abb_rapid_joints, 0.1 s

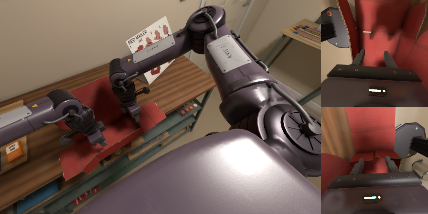R joints 98 27 -118 97 -65 3 68, 470 -115 947, 1 0 -100, -100 -3 -1, 63. L joints 88 24 -107 97 -72 -7 75, 449 68 934, 4 0 -100, 100 3 4, 57. Torso joints 821. Base. Head -34 56. Camera 111 -40 1521, 47 -31 -83, -56 -83 0
T_ROB_R: MoveAbsJ [97.7,27.2,-117.8,97.2,-64.8,3.2,67.5], vmax, fine, tool0;
T_ROB_R: g_MoveTo 63.5;
T_ROB_L: MoveAbsJ [87.5,23.7,-106.6,97.1,-71.9,-6.7,74.7], vmax, fine, tool0;
T_ROB_L: g_MoveTo 56.5;
Set_torso [821.1];
Set_base [0.0,0.0,0.0];
Set_head [-33.9,55.7];

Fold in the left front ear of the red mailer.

T_ROB_R: MoveAbsJ [96.7,26.5,-118.3,95.7,-64.3,3.6,66.8], vmax, fine, tool0;
T_ROB_R: g_MoveTo 66.2;
T_ROB_L: MoveAbsJ [90.9,35.7,-107.0,109.9,-72.6,-9.2,74.9], vmax, fine, tool0;
T_ROB_L: g_MoveTo 23.7;
Set_torso [818.3];
Set_base [-0.1,0.0,0.0];
